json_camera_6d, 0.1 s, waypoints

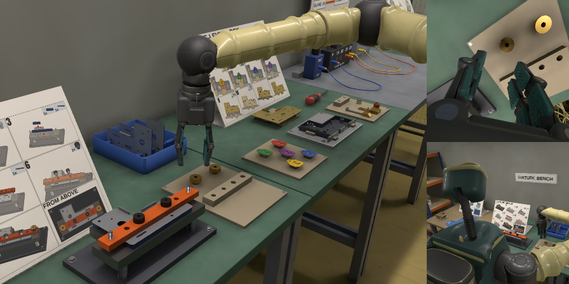R -45 29 1099, -5 91 42, 100 1 9, 46. Camera 594, 5 -91 -42
{"arm": {"position": [-0.045, 0.029, 1.099], "rotation": [-0.077, -0.425, 0.902, 0.996, 0.014, 0.092], "gripper": 0.046}}

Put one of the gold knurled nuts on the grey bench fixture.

{"arm": {"position": [-0.041, 0.038, 1.139], "rotation": [-0.198, -0.423, 0.884, 0.979, -0.038, 0.202], "gripper": 0.046}}
